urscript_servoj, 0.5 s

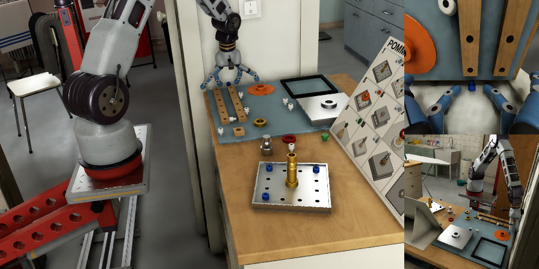R joints -46 37 103 15 33 -148, 673 452 26, -1 20 -98, -100 -2 0, 126, tips 18 -101 127, 18 102 129, -18 30 150, -18 -29 150. Torso joints 403. Base. Camera 519 -952 600, 2 87 -48, 99 -8 -11
servoj([-0.8007, 0.6514, 1.7974, 0.2699, 0.5678, -2.5840])
rq_move(0)
set_thumb([0.018, -0.101, 0.127])
set_index([0.018, 0.102, 0.129])
set_middle([-0.018, 0.030, 0.150])
set_ring([-0.018, -0.029, 0.150])
set_torso([0.403])
set_base([0.000, 0.000, 0.0000])

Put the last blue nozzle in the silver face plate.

servoj([-0.8032, 0.6656, 1.8006, 0.2736, 0.5458, -2.5880])
set_thumb([0.018, -0.102, 0.128])
set_index([0.018, 0.103, 0.128])
set_middle([-0.018, 0.031, 0.150])
set_ring([-0.018, -0.030, 0.150])
set_base([0.000, 0.000, -0.0001])
